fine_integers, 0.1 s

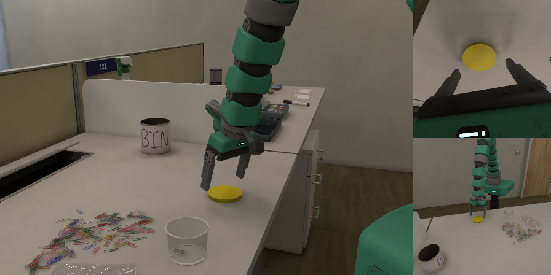R 544 153 47, 26 8 -96, -28 96 0, 103. Camera -231 567 401, 87 -41 -28, -43 -90 0
54411,15258,4651,-4066,28419,611,10303

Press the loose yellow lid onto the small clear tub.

54452,15158,4598,-4045,28376,591,10303
